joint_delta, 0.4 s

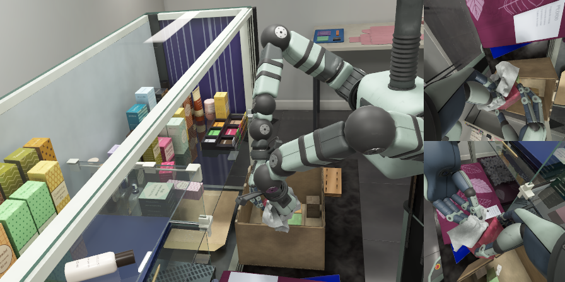R joints 132 19 36 118 14 -9 8, 417 -22 350, -47 39 -79, 88 19 -43, 68, tips 14 0 106, 18 82 106, 3 80 105, -11 79 102. L joints 125 22 40 104 17 -47 117, 423 22 366, -3 -88 -47, 56 -41 72, 0, tips 10 -37 104, 18 -41 105, 3 -42 107, -10 -38 102. Torso joints 824. Base. Camera 702 966 1093, -11 -88 -46, -98 19 -11

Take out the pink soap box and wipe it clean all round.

R500501500500500499500485t500529499i500485502m500489499r500495500 L490490507494499503509500t506472485i497518491m502513492r500500500 B500500500
